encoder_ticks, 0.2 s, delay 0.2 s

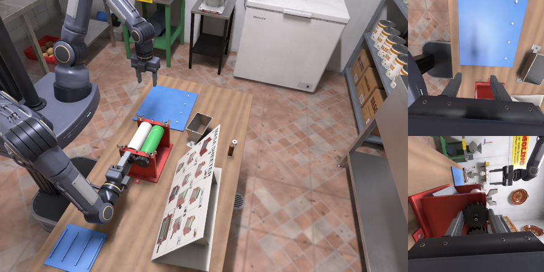R joints 17 63 -12 86 64 94 -65, 470 -130 115, -4 100 0, 1 0 100, 49. L joints 1 15 9 111 -26 60 -69, 400 217 215, 0 0 -100, 100 0 0, 60. Torso joints 544. Base. Camera 846 -661 933, -13 67 -73, 96 27 8
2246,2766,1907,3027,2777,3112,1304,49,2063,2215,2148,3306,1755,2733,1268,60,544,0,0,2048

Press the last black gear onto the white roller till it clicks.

2249,2766,1906,3022,2774,3116,1307,38,2063,2215,2148,3306,1755,2733,1268,60,544,0,0,2048
